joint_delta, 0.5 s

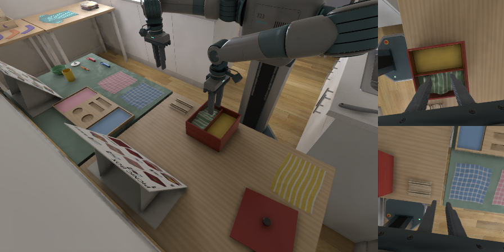R joints 85 77 -75 128 -85 99 -129, 433 -417 229, 0 0 -100, -1 -100 0, 25. L joints 108 7 -113 109 -79 65 6, 486 -52 164, 0 0 -100, 100 0 0, 50. Torso joints 682. Base. Camera 1027 232 722, -52 -42 -75, -60 80 -3

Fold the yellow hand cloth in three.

R506498507498508510501500 L507511504509507506496503 T492 B500500500
